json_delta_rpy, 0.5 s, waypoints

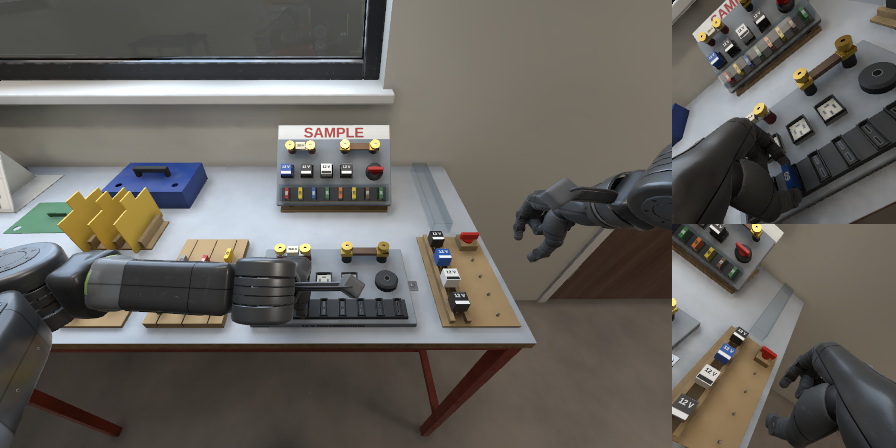R 427 -327 162, 0 0 -100, 100 -1 0, 20, tips 15 23 124, 15 71 126, 6 44 74, -10 41 66, -22 39 59. L 389 60 44, 0 -3 -100, -100 -1 0, 15, tips 15 -24 125, 16 -64 125, 7 -45 62, -10 -43 56, -22 -42 51. Base. Head 0 40. Camera 102 -2 512, 73 0 -68, 0 -100 0

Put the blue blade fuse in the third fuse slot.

{"right": {"position": {"x": 0.1, "y": 0.1, "z": -0.1}, "thumb": {"thumb_x": -0.7, "thumb_y": -0.6, "thumb_z": -0.1}, "index": {"index_x": 0.4, "index_y": -0.3, "index_z": 0.0}, "middle": {"middle_x": 0.9, "middle_y": 0.3, "middle_z": -0.4}, "ring": {"ring_x": 0.0, "ring_y": 0.0, "ring_z": 0.2}, "little": {"little_x": 0.6, "little_y": 0.1, "little_z": -0.5}}, "left": {"position": {"x": 43.7, "y": 60.1, "z": 35.1}, "rotation": {"roll": 0.3, "pitch": 0.0, "yaw": 0.0}, "grip": 0.23, "thumb": {"thumb_x": -0.1, "thumb_y": 3.9, "thumb_z": -0.9}, "index": {"index_x": -0.6, "index_y": -6.4, "index_z": 0.4}, "middle": {"middle_x": 0.0, "middle_y": 1.5, "middle_z": 5.5}, "ring": {"ring_x": 0.0, "ring_y": 2.5, "ring_z": 3.5}, "little": {"little_x": 0.5, "little_y": 1.5, "little_z": 2.5}}, "base": {"forward": 0.2, "left": 0.0, "turn_left": 0.0}}
